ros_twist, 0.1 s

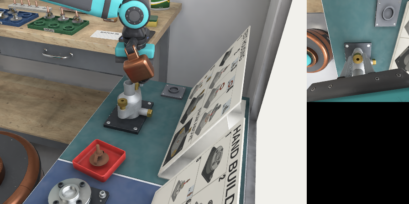R 618 344 96, 0 0 -100, 91 41 0, 27. Camera 1038 -321 569, -39 72 -57, 87 49 3

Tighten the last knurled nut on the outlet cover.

twist: {linear: {x: 0.000, y: 0.000, z: 0.000}, angular: {x: 0.00, y: 0.00, z: 0.00}}
gripper: {position: 0.000}
